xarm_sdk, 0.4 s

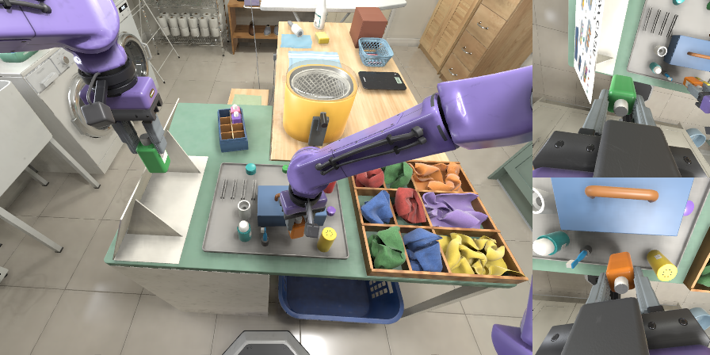R 416 -82 142, 0 0 -100, 24 -97 0, 38. L 453 223 381, 0 0 -100, 0 -100 0, 38. Base. Head 0 52. Camera 125 0 699, 62 0 -79, 0 -100 0
right.set_servo_cartesian([415.9, -81.7, 141.9, 180.0, 0.0, 14.2])
right.set_gripper_position(347)
left.set_servo_cartesian([452.7, 223.0, 381.1, 179.9, 0.2, -0.1])
left.set_gripper_position(347)
base.move(0.0, 0.0, 0.0)
head.move(0.0, 52.0)

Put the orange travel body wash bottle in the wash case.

right.set_servo_cartesian([418.2, -92.1, 235.7, 180.0, -0.1, 12.2])
right.set_gripper_position(256)
left.set_servo_cartesian([452.6, 222.8, 381.4, 179.9, 0.2, -0.1])
left.set_gripper_position(256)
head.move(0.1, 52.0)
